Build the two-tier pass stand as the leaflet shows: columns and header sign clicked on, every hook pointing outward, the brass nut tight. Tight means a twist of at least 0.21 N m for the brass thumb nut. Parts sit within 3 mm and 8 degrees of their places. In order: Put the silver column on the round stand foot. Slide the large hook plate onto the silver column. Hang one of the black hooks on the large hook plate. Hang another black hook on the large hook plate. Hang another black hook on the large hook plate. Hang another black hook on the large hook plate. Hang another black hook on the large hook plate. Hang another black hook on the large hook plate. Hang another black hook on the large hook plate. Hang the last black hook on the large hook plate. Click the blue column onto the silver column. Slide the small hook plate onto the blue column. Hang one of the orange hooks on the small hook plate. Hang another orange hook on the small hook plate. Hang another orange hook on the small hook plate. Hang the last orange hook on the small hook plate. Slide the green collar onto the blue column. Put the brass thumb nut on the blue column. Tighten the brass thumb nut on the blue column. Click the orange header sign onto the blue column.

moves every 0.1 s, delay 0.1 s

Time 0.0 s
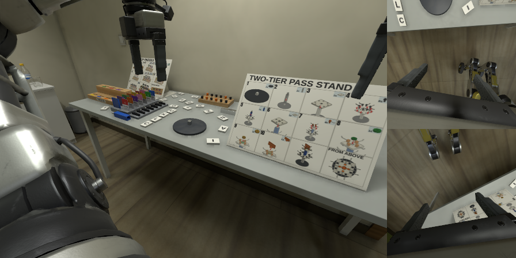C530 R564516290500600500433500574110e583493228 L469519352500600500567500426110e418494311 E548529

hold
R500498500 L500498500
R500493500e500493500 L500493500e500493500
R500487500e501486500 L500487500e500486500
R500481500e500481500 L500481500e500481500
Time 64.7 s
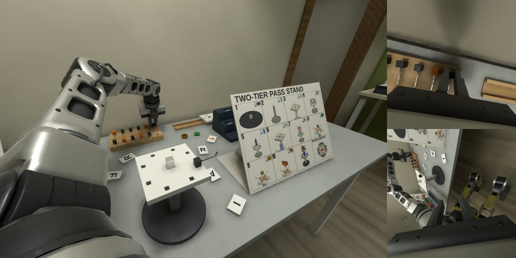C530 R564538252441571539559571461036e604514160 L445591422485594530589500545013e439519338 E548529

L500488499
L499480497
L497474494499500499500
L494470485496500498500
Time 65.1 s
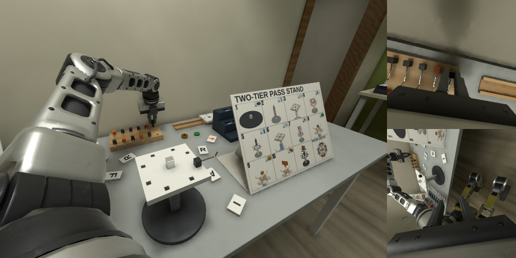C530 R564538252441571539559571461036e603514160 L445585421485594530589500545013e438517336 E548529

L490470476493500497500
L486471468492500496500e472489483
L484475462490500496500e470492480
L484483458489500496500e473490478
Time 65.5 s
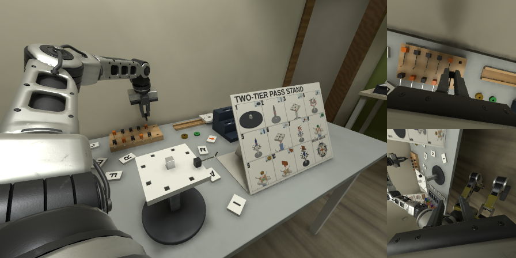C530 R564538252441571539559571461036e604514160 L440572410490597521589499545013e428512330 E548529

L483492456489500495500e475489477
L481499456490500495500e475491476
L481506457490500496500e476497477
L486508466492500497500
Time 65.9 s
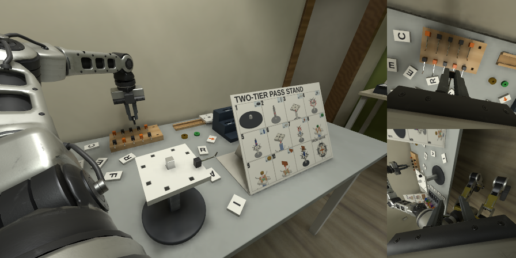C530 R564538252441571539559571461036e604514160 L433569392497600507589499545013e416509320 E548529

L491506477494500498500
L495503488
hold
hold
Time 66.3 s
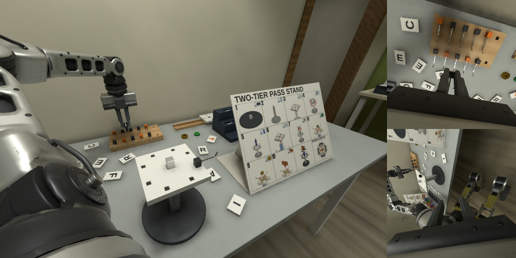C530 R564538252441571539559571461036e604514160 L430571383500600500589500545013e411507314 E548529

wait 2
L499500500 B497500501
B487500506
B473500512
L499499499 B464499516
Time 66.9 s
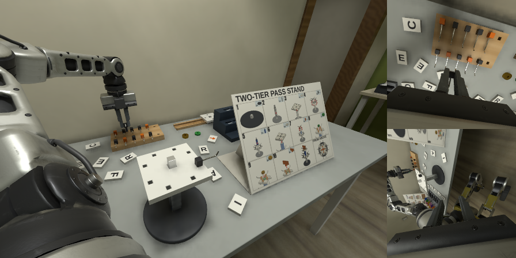C530 R563538252441571539559571461036e603514160 L430571383500600500589500545013e410507314 E548529

B467499514
B481500508
L501501501499500500500 B495500509
B502500520
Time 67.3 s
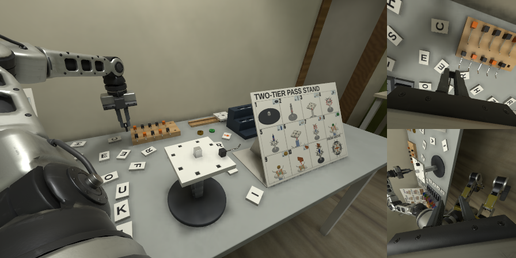C529 R564538252441571539559571461036e604514161 L430571383500600501589499545013e411507314 E548529

L500500500 B502500532
B501500533
B500500520
L501500500
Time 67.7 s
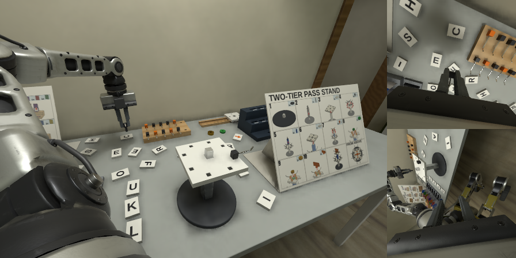C530 R564538252441571539559571461036e604514160 L430571383500600500589500545013e411507314 E548529

hold
hold
hold
L505494496499507499500
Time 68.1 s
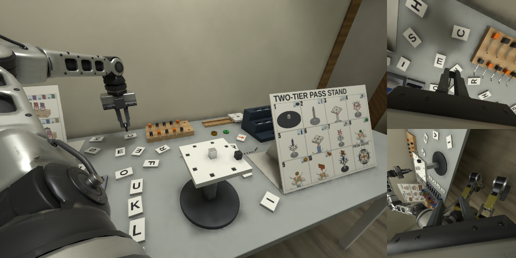C530 R564538252441571539559571461036e604514160 L430571383500600500589500545013e411507314 E548529

L512487492498515499500
L522478485498527498500
L530473480497537497500
L535470476496543495500
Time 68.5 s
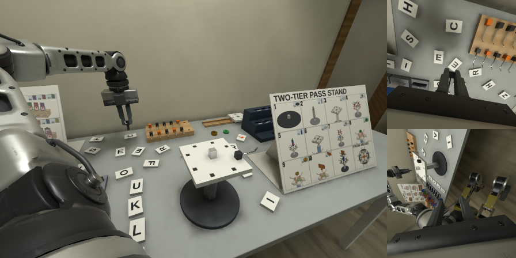C530 R564538252441571539559571461036e604514160 L435566380502600498597499524013e410507313 E548529

L537471475496545494500e502500502
L538474475497546494500e503501504
L538477476497546494500e505503508
L538480476498546493500e507502510
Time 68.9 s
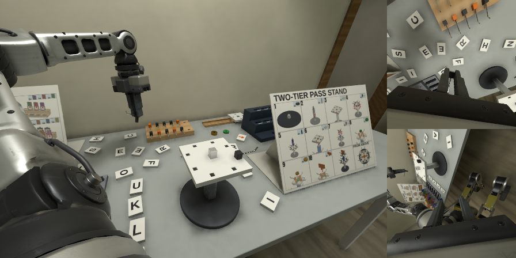C530 R564538252441571539559571461036e603514160 L451553369505599491591491459013e411506313 E548529

L537483477499546493500e510494507
L538485477499546493500e513492508
L538487477499545493500e514495510
L537491478499545492500e514497511
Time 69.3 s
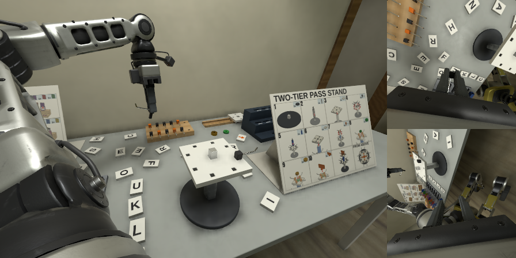C530 R563538252441571539559571461036e604514160 L467545359506599485542484411013e415505317 E548529

L536492479500546492500e516493510
L535494480500546493500
L534496481500546493500
L533498482500546493500
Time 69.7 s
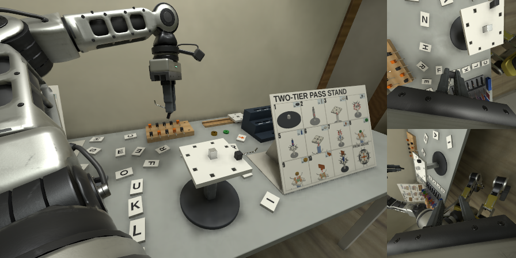C530 R563538252441571539559571461036e604514160 L483542350504598480474482405013e422502321 E548529

L532499483500546494500
L531500484500546495500
L530502485500546495500
L527503486498546496500
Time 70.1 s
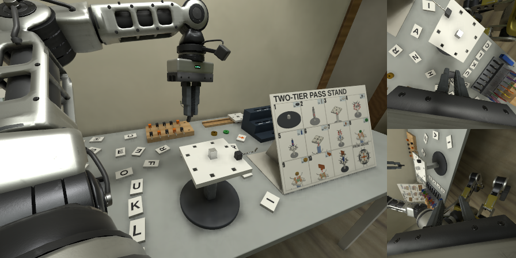C530 R563538252441571539559571461036e604514160 L497541343497598480418486445013e433497325 E548529

L525503487498546497500
L523504489497546498500
L521504490496547498500
L519505491495546499500
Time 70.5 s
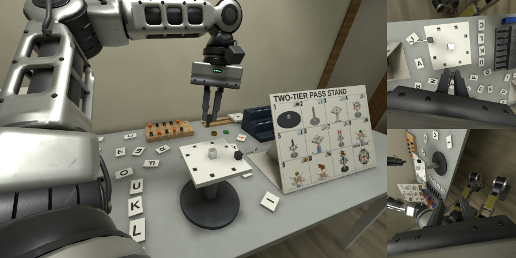C530 R563538252441571539559571461036e604514160 L508543337488598482401490511013e446494328 E548529

L517505492494546500500
L514505494493545501500
L511506496492543502500
L508510497493536502500
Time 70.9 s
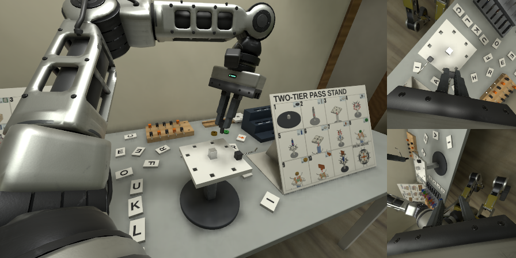C530 R563538252441571539559571461036e603514160 L516545334476596485431494572013e458494330 E548529

L506514498494526501500
L503514499496515501500
L501511500499506500500
L500506500
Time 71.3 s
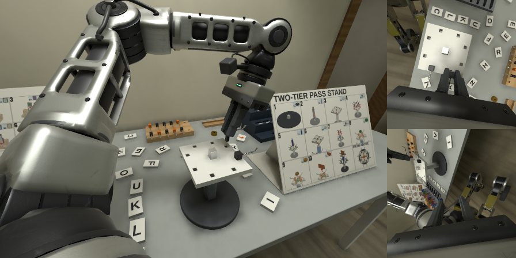C530 R564538252441571539559571461036e604514160 L519550333468594488466500594013e464496332 E548529

L500502500500500500500
hold
hold
hold
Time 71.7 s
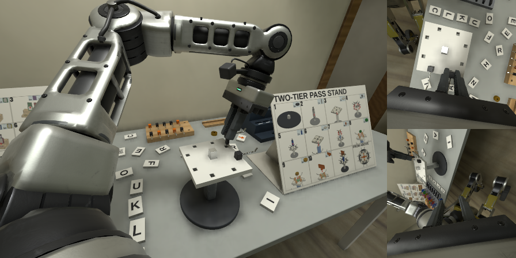C530 R564538252441571539559571461036e604514160 L519552333468594489467500595013e464497332 E548529

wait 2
L500501500499499501500
L499502499499498502500
L500504499
L500505500
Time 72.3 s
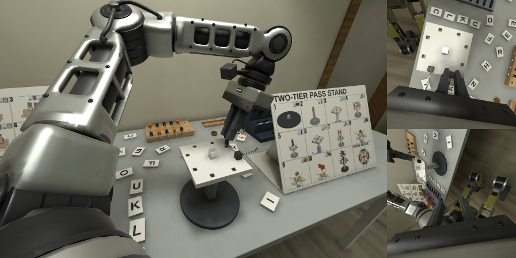C530 R564538252441571539559571461036e604514160 L518552332466593487466500594013e465497332 E548529

L500507500
L500507500
L500504500
hold
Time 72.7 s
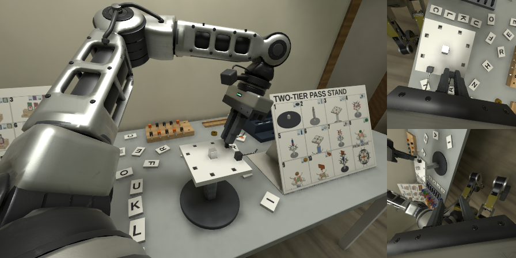C530 R564538252441571539559571461036e604514160 L519555332467593488466500594013e465497333 E548529

hold
L499506500
L500511500
L499511500
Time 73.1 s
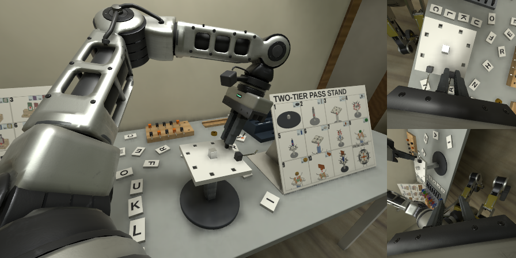C530 R564538252441571539559571461036e604514160 L519556332467593488466500594013e465498333 E548529

L500505500
hold
hold
hold
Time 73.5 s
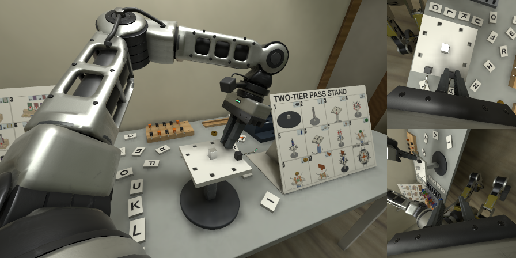C530 R564538252441571539559571461036e604514160 L519558332466593488466500594013e466499333 E548529

L500500500500500500514
L500500500500500500513
hold
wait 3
L500495500
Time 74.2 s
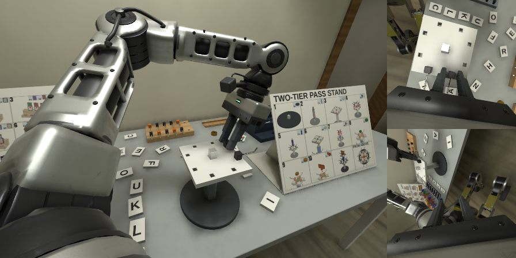C530 R564538252441571539559571461036e604514160 L519558332466593488466500594026e466499333 E548529

L499488501
L493480506503498499500
L486476513507495499500
L475476523512492499500
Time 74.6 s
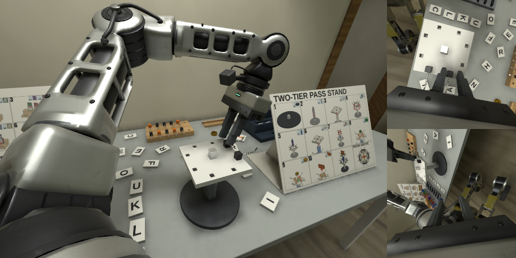C530 R563538252441571539559571461036e603514160 L517553334467594489465499594026e464497332 E548529

L467478531517489498500
L460480534519487497500
L457483534520486497500e456500490
L454485532519485496500e456497484
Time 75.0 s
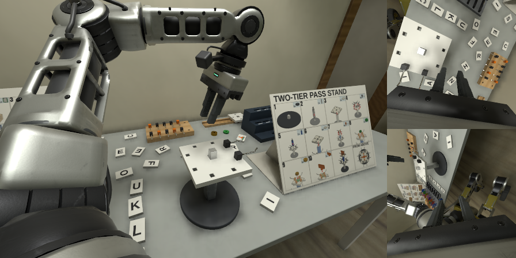C530 R564538252441571539559571461036e604514160 L504544345471595505450480584026e449496330 E548529

L452487530518485495500e455498479
L450491528518485494500e454503478
L451497527517485493500e454515482
L456505524515486492500e458531491
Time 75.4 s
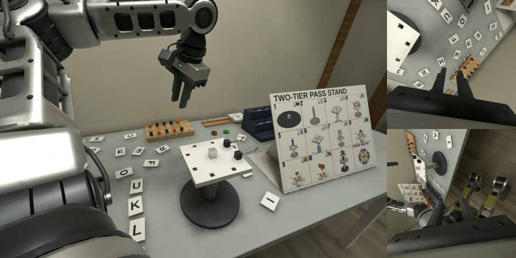C530 R564538252441571539559571461036e604514160 L483538358475593525431464563026e429496322 E548529

L462512522513487491500
L473518520510489490500
L486523519506492491500
L496526519503494491500e493535505
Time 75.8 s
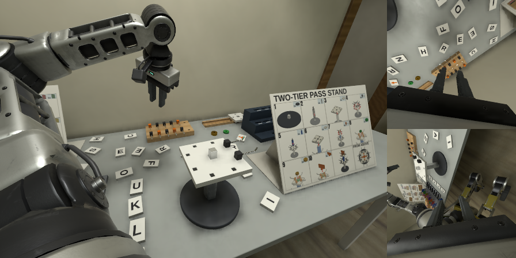C530 R564538252441571539559571461036e604514160 L467542368482590539416465541026e414514321 E548529

L504529522500494491500e500528507
L514532526497495491500e515543520
L520535531493494492500e532561530
L522533534490492493500e545555530
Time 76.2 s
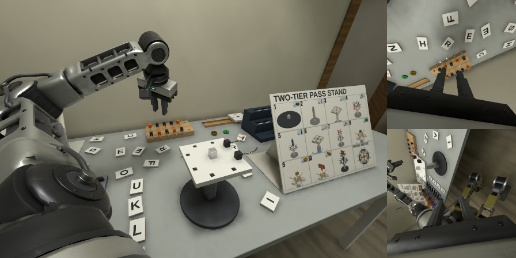C530 R564538252441571539559571461036e604514161 L469555378491592538408478534026e415531326 E548529

L524527536489489494500e549532526
L521525539488484495500e549513522
L517524540489480495500e547501519
L512522536490477495500e541495513
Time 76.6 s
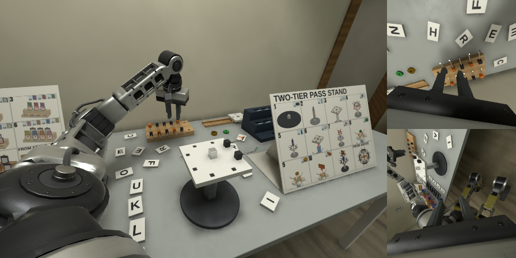C530 R564538252441571539559571461036e603514160 L478568393496598520402492520026e435547337 E548529

L507519531492475496500
L505520526493475496500
L504524521494477496500
L502524515495481498500
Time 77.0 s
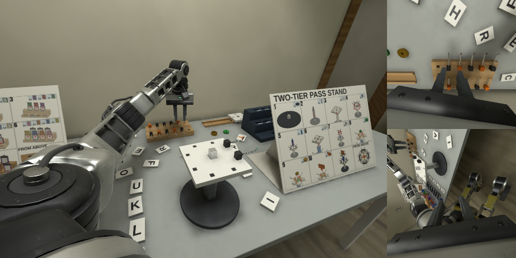C530 R563538252441571539559571461036e603514160 L482577407498600505401499485026e453545343 E548529

L500519508497489499500
L499512503
L498506501
hold
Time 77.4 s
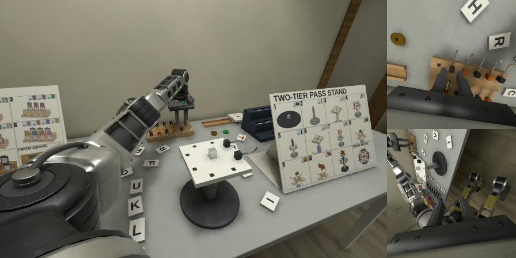C530 R564538252441571539559571461036e603514160 L483585411500600499405500468026e462543343 E548529

hold
hold
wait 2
L500503501
L500506501
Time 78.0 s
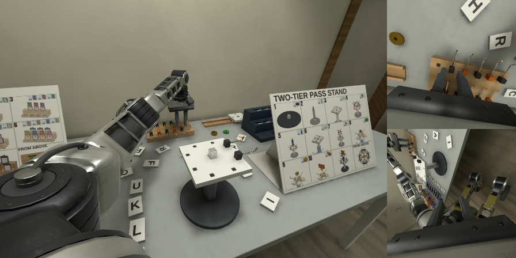C530 R564538252441571539559571461036e604514160 L483585411500600500405500468026e461543343 E548529

L500510500
L500512500500501500500
L500510500
L500508500
